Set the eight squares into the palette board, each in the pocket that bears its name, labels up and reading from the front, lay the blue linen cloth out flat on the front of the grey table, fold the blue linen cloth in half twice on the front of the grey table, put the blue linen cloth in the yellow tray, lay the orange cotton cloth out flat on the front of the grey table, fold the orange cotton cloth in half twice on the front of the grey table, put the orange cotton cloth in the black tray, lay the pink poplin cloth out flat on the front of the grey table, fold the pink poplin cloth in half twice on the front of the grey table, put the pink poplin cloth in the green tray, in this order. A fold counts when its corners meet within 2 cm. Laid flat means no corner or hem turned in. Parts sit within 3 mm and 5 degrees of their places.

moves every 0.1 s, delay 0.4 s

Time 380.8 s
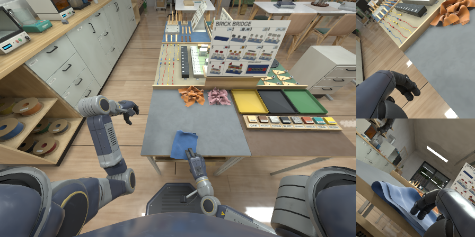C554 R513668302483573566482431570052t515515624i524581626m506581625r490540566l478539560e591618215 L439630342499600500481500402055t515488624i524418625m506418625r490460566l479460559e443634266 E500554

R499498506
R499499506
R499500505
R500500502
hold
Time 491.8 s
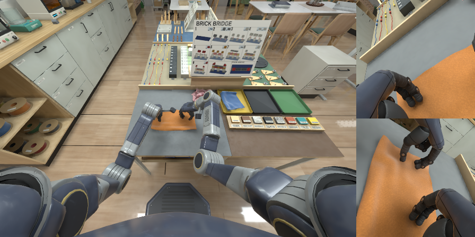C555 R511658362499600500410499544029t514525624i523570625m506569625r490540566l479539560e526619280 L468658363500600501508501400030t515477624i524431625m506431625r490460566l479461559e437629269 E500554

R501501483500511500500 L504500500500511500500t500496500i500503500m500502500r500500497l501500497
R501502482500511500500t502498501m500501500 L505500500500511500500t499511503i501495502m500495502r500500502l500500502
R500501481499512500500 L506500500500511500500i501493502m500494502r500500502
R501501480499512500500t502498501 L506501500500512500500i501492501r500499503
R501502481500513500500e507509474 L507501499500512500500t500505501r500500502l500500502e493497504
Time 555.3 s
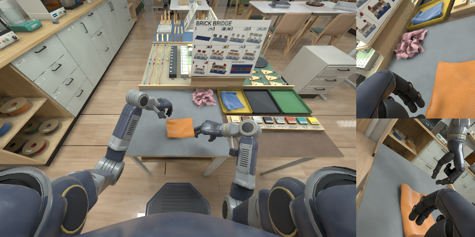C555 R528642319477596515411473537058t510496624i524569625m506569625r490540566l478539560e549634239 L480635350501600502433502426008t515465624i523442626m506442625r490460566l479461560e430626273 E500554

R503496489501508505500 L485499495500487501500
R502497492501506504500 L488499496500489501500
R502498494501504503500 L491499496500492500500
R501499496501502502500
L499499499
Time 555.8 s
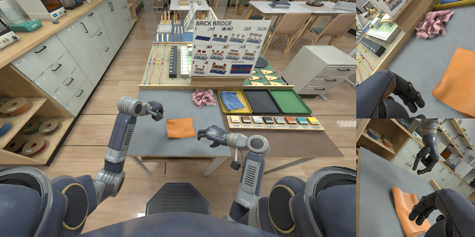C555 R530640313469592523424461551058t510496624i524569625m506569625r490540566l478539560e543632225 L469635346501600501459502409008t515465624i523442626m506442625r490460566l479461560e432629265 E500554

hold
R500500500
hold
hold
Re505499497
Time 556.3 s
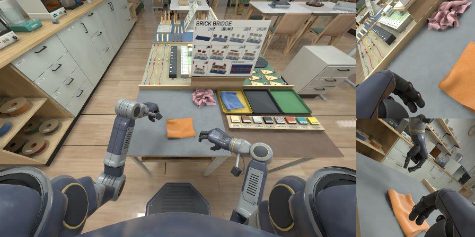C555 R531639311466590527429456556058t510496624i524569625m506569625r490540566l478539560e540630220 L465635345500600501470501405008t515465624i523442626m506442625r490460566l479461560e433630262 E500554

hold
Re509500496
Rt501502501i500504501m500503500e511500495 Li500499500m500499500
R500500498500501500500t505508500i500520500m500520500 L503500499500498500500t500508500i500491500m500491500
R500500495501502501500t505508500e503496488 L507501500500496500500t500517500i500484500m500483500
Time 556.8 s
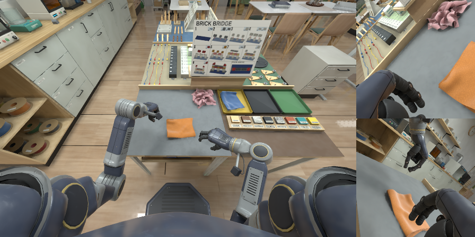C555 R531639311466590527429456556058t510496624i524569625m506569625r490540566l478539560e541630219 L465635345500600501470501405008t515465625i523442626m506442625r490460566l479461560e433630262 E500554

R499501493502504502500t503505500 L513504500500494500500t501519500i500482500m500482500
R498502491503505503500 L520506500501491500500
R498502490504506503500 L525508499501488500500i500494500
R498502489504506503500 L528509499500487500500t500502500
R497503488504506504500 L529510500500487500500
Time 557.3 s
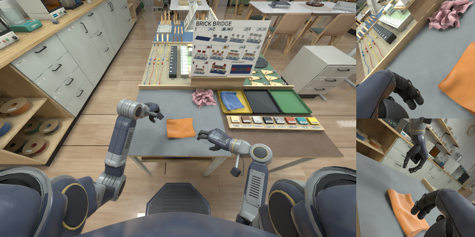C555 R531639310466590528431456557067t514503624i524585626m507586626r490540566l478539560e544629216 L466635345500600501473501404025t514473625i524433626m506432625r490460566l479461560e433630262 E500554

R497503488504507504500 L529510502500487500500
R497503488504507504500 L528509502500486500500
R498504488504507504500 L527508501500486500500
R497504488504507504500e490479478 L524507501501486500500
R496504487504507504500e493478478 L519507501501486500500
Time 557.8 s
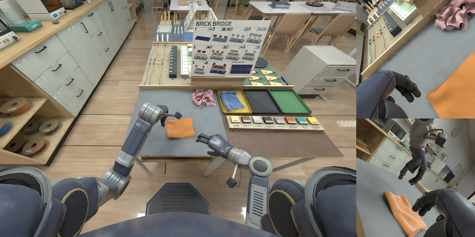C555 R530640305464585537440448561070t515504624i524589625m507589625r490540566l478539560e540621202 L480640345500600501494501400050t515486625i524421626m506421625r490460566l479461560e437630265 E500554

R494504486504507503500e494475478 L517510500500488500500
R492504484504507502500e495472477 L518516500500492500500
R491504484504507502500e497472480 L516520501500494499500
R493504485504506502500e493476485 L512522500500495499500
R495503488503505502500e491482491 L508519500500496500500
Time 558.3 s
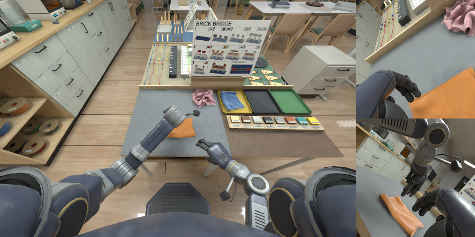C555 R528642299464580548453439564070t515504625i524589625m507589625r490540566l478539560e535610189 L493645346499600502520502402050t515486625i524421626m506421625r490460566l479461560e443627274 E500554

R496502491503504502500e494488494 L505515498500497500500
R497501494 L503508498
L501503499500499500500
R500499499500500500500 L500500499
R500500499
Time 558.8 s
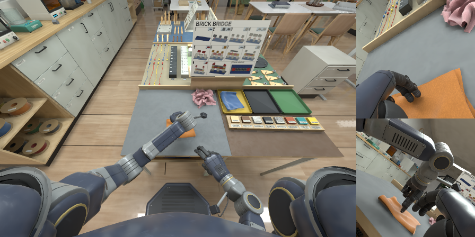C555 R524644292467574558463433565070t515504625i524589625m507589625r490540566l478539560e531596180 L501655347499600501532501405050t515486625i524421626m506421625r490460566l479461560e448626276 E500554

hold
hold
hold
Li501500499
R499500499
hold
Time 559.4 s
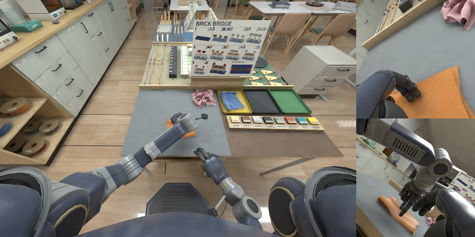C555 R524644291467573560465432564070t515504625i524589625m507589625r490540566l478539560e530594179 L501657347499600501534501406050t515486625i524421625m506421625r490460566l479461560e449626276 E500554

hold
L500500499500501500500
L501500497500504500500i499500501
L501500495500507500500
L501500494500509500500
L500500493500510500500i500501500
L500500492500511500500
L501500491500512500500i500502500e490504491
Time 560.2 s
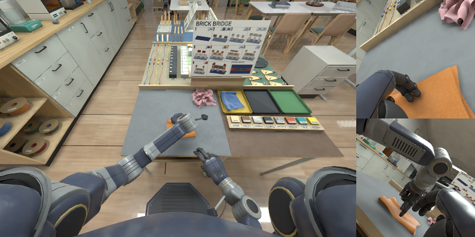C555 R524645291467573560465432564070t515504625i524589625m507589625r490540566l478539560e530594179 L502657346499600501530501405050t515486625i524420625m506421625r490460566l479461560e448626276 E500554

L502500490500513500500
L502500490500514500500
L501500490500515500500
L500500490500515500500
L500501490500516500500
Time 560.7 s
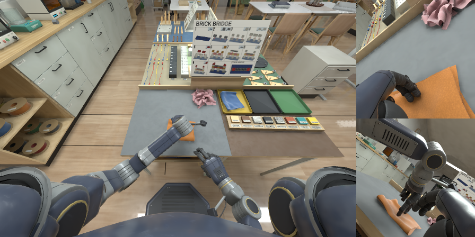C555 R524645291467573560465432564070t515504625i524589625m507589625r490540566l478539560e530594179 L502657342499600501510502401050t515486625i523421626m506421625r490460566l479461560e444628271 E500554

L499501489500516500500
L500500488500516500500
L501500488500517500500
R500500500 L500500488499518500500i501501499
L500500489499518500500i501500499
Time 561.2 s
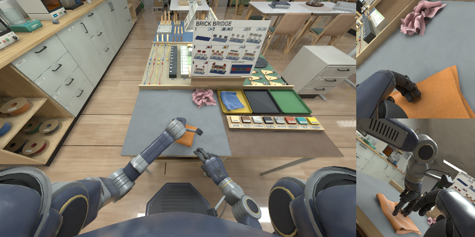C555 R524644291467573560465432564070t515504625i524589625m507589625r490540566l478539560e530594179 L503657337500600502481502402050t515486625i523421626m506421625r490460566l479461560e441631263 E500554

L500500489500517500500
L500500489500517500500
L499500488500518500500i500500501
L499500488500518500500
L499500489500517500500
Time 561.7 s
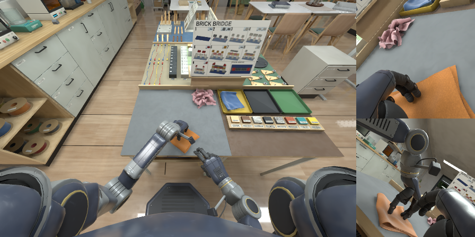C555 R524645291467573560465432564070t515504625i524589625m507589625r490540566l478539560e530595179 L503657331500600501450501413050t515486625i524421625m506421625r490460566l479461560e439632256 E500554

L500500489500517500500i499500500
L500500489500517500500
L500500490500517501500
L500500491500516501500
L501500491499515500500
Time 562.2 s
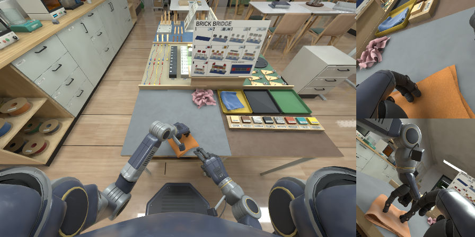C555 R524645291467573560465432564070t515504625i524589625m507589625r490540566l478539560e530595179 L503657325501600501425502434050t515486625i524421626m506421625r490460566l479461560e439633251 E500554

L501501491499515500500
L500501492500514500500
L499500492500513500500
L499500491500513500500i501500500
L499500492500512500500e494498507
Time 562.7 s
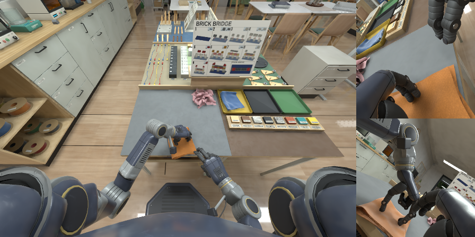C555 R524645291468573560465432564070t515504625i524589625m507589625r490540566l478539560e530595179 L503657320501600501408501460050t515486625i523421625m506421625r490460566l479461560e438633252 E500554

L500500493499511500500
L499500494499509501500
L500500495500508500500
L501500496500505500500
hold
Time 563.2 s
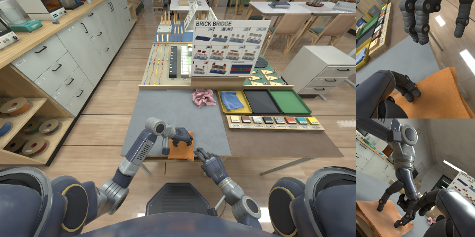C555 R524645291467573560465432564070t515504625i524589625m507589625r490540566l478539560e530595179 L503657316501600501401501484050t515486625i524421625m506421625r490460566l479461560e436632255 E500554

L500500499i500499500
hold
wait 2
L500501500
hold
hold
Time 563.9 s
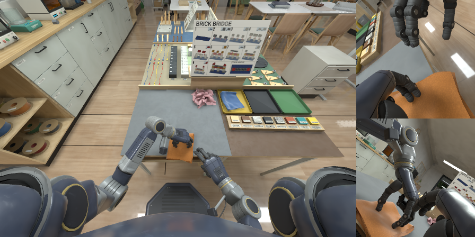C555 R524645291468573560465432564070t515504625i524589625m507589625r490540566l478539560e530595179 L503657314501600500400501493050t515486625i524421625m506421625r490460566l479461560e435632257 E500554

L500495499
L499489499m501499500
L497482500
L493478501i500501500
L488478502500497500500m499500500
R500500499 L484480504500493500500
R498503499 L481485505500489500500
R497506500 L478489506500486500500
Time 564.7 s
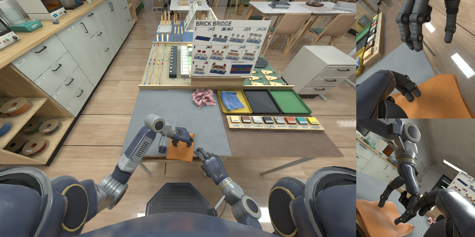C555 R524645291467573560465432564070t515504625i524589625m507589625r490540566l478539560e530595179 L502653314501600500400501493051t515486625i524420625m507420625r490460566l479461560e434631259 E500554

R495510500e506504500 L475490508500485500500
R494514499 L472489509500485500500
R493515499 L471488509500484501500
R493516499 L472488509500484501500
R492517499e504506503 L473488510500485500500
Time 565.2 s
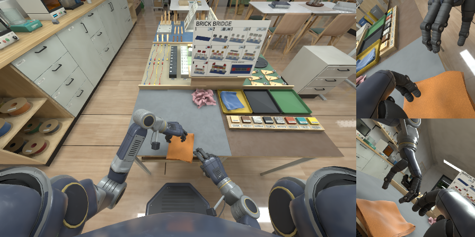C555 R523646291467573560465432564070t515504625i524589625m507589625r490540566l478539560e530595180 L493643317501600501403501478050t515486625i524421625m506420625r490460566l479461560e434632257 E500554

R492517500 L474488510500485500500
R492516501 L475488509500484500500
R492515502e503508504 L475489508500484500500
R490512506 L476491508500484501500
R488507510 L477492508500484501500
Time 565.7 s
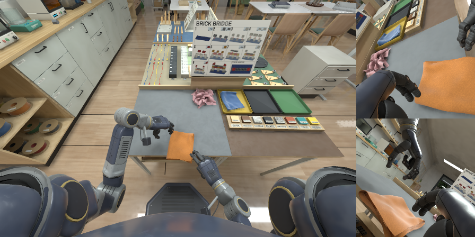C555 R519654291467573560465432564070t515504625i524589625m507589625r490540566l478539560e531598181 L478637322501600501413501450050t515486625i524421625m506420625r490460566l479461560e434632254 E500554

R488503513 L478493508500484500500
R488501514 L479493508500484500500
R488501514 L478493507500484501500
R489501513e504509507 L477493507500484501500
R490497513 L477493507500484500500
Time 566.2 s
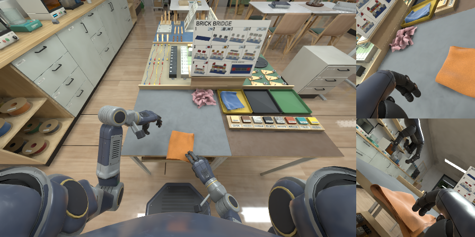C555 R514661294467573560465432564070t515504625i524589625m507589625r490540566l478539560e532603184 L464632327500600501432501426050t515486625i524421625m506420625r490460566l479461560e433632254 E500554

R491493511 L479494506500484500500
R496486508 L480495506500485500500
R500481503 L482494506500487500500
R501481501 L486495504500490501500
R501484500 L491497503500493501500
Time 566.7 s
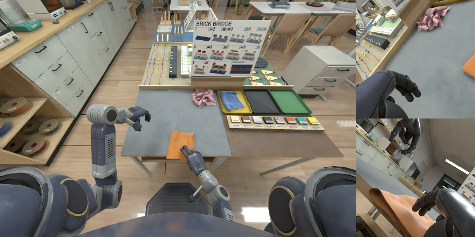C555 R507662302468573560465432564070t515504625i524589625m507589625r490540566l478539560e533608188 L452628332500600501458501409050t515486625i524421625m506420625r490460566l479461560e432631256 E500554

R500488500 L495498502
R500491500 L499499500500499500500
hold
R500498499
hold
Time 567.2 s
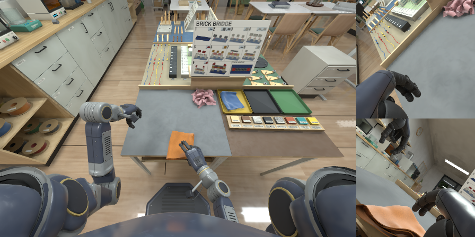C555 R506654304468573560465432564070t515504625i524589625m507589625r490540566l478539560e536607187 L443626335500600501479500402050t515486625i524421625m506420625r490460566l479461560e430631258 E500554

hold
hold
hold
hold
hold
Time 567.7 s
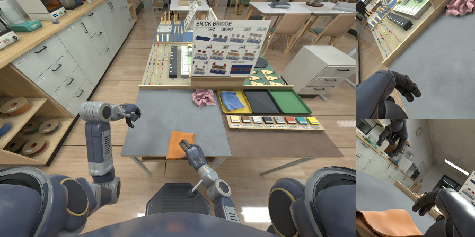C555 R506651305468573560465432564070t515504625i524589625m507589625r490540566l478539560e537607186 L443626335500600500480500402050t515486625i524421625m506420625r490460566l479461560e430631258 E500554

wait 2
R501500499t500505500i500494500m500495500
R501501498
R501502497i500494500m500495500
Rt500504500i500495500m500495500
R501501498t500504500i500495500m500495500
R502501498t500504500i500495500m500495500
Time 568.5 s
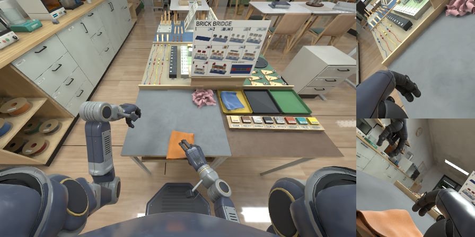C555 R506651305468573560465432564068t515505625i524587625m507588625r490540566l478539560e537607186 L443626335500600500480500402050t515486625i524421625m506420625r490460566l479461560e430631258 E500554

R502501498t500504500i500495500m500495500
R501501498t500504500i500495500m500495500
R501502498t500504500i500495500m500495500
Rt500504500i500496500m500495500
R502501498t500504500i500496500m500495500
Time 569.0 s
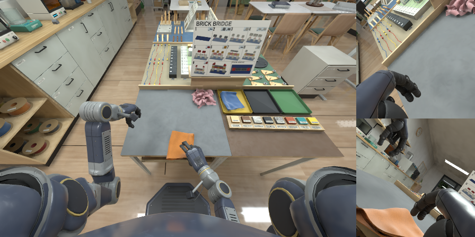C555 R507652304468573560465432564052t515512625i523578625m506580625r490540566l478539560e536607186 L443626335500600500480500402050t515486625i524421625m506420625r490460566l479461560e430631258 E500554

R502501498t500505500i500496500m500495500
R502501498t500505500i500496500m500495500
R502502498t500505500i500496500m500495500
Rt500505500i500496500m500495500
R501502498t500505500i500496500m500495500
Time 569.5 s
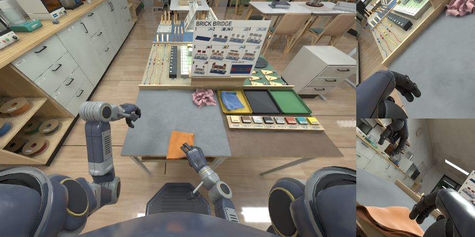C555 R507653303468573560465432564038t515518625i523571625m506571625r490540566l478539560e536606186 L443626335500600500480500402050t515486625i524421625m506420625r490460566l479461560e430631258 E500554

R502502498t500505500i500496500m500495500
R502502498t500506500i500495500m500495500
Rt500506500i500495500m500495500
R501501499t500505500i500495500m500494500
R501501499t500506500i500495500m500494500
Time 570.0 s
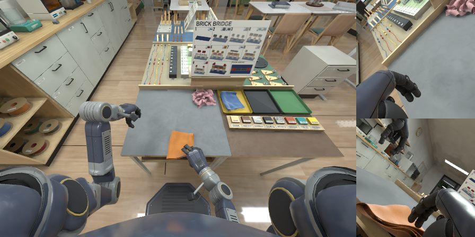C555 R508654302468573560465432564024t515525625i523564625m506563625r490540566l478539560e535606186 L443626335500600500480500402050t515486625i524421625m506420625r490460566l479461560e430631258 E500554

R501501498t499506500i500495500m500494500
R501501497t499506500i500495500m500494500
R502501497t500507500i500494500m500494500
Rt500509499i500493499m500494499
Rt500508498i499495499m499496498
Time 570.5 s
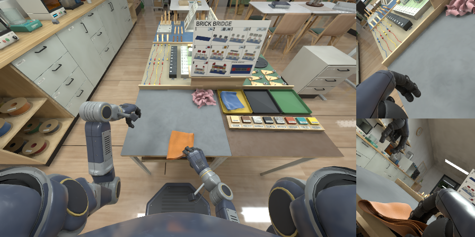C555 R508655302468573560465432564007t516534625i524557625m506555626r490540566l478539560e535606186 L443626335500600500480500402050t515486625i524421625m506420625r490460566l479461560e430631258 E500554

Rt500514496i498494498m499492496l500500499
Rt501520494i497492497m499490495r500500497l501500497
Rt502523492i497490496m498488494
Rr500500497l501501497
Rr500500497l501501497
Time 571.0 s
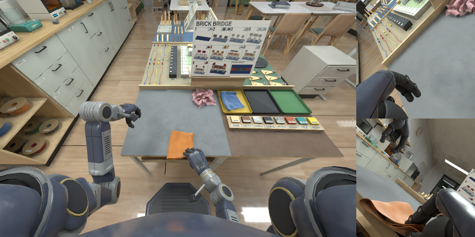C555 R509656301468573560465432564003t515534627i525552626m507551628r490540566l478539560e534605186 L443626335500600500480500402050t515486625i524421625m506420625r490460566l479461560e430631258 E500554

Rm502489494
Rr500501497l500500498
Rr500501497l500500498
Rl500500498
Rr500501498l500501498
